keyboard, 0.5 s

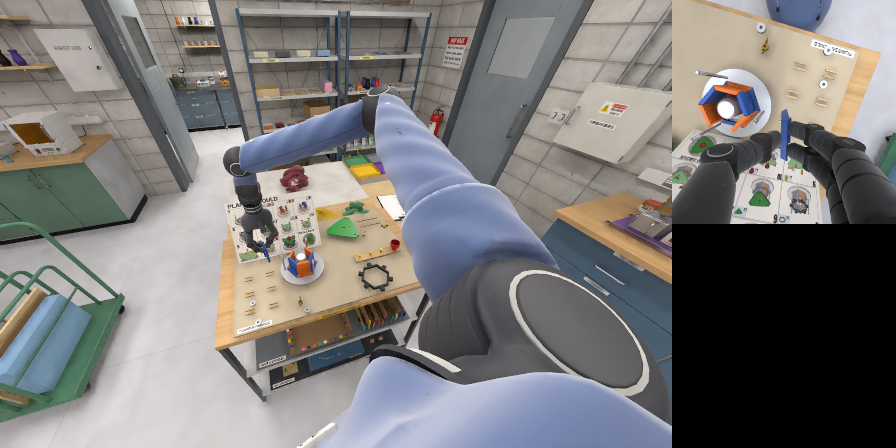R -289 651 627, -1 100 0, -88 -1 -48, 5, tips 0 -13 176, 15 13 178, -15 14 177. Base. Camera 1747, 0 65 76, 100 0 0

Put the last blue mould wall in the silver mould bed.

> d46 r2 w44 e51 j1 x5
